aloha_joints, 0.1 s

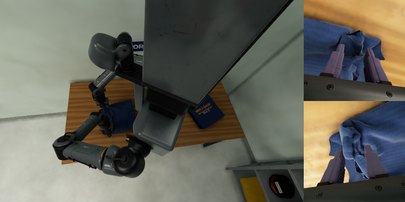R joints 74 11 -116 70 -58 -6 31, 485 -78 108, 0 0 -100, -86 -51 -1, 39. L joints 72 14 -125 91 -51 -18 114, 359 76 72, 1 0 -100, 79 62 0, 39. Torso joints 611. Base. Camera -8 260 1271, 11 -43 -89, -91 -40 8
[1.255, 0.243, -2.175, 1.586, -0.888, -0.321, 1.992, 0.42, 1.288, 0.197, -2.017, 1.228, -1.006, -0.105, 0.532, 0.42, 0.611, 0.000, 0.000, 0.000]

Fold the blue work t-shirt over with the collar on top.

[1.269, 0.251, -2.165, 1.608, -0.906, -0.321, 2.003, 0.42, 1.274, 0.245, -1.979, 1.299, -1.031, -0.158, 0.670, 0.49, 0.611, 0.000, 0.000, 0.000]
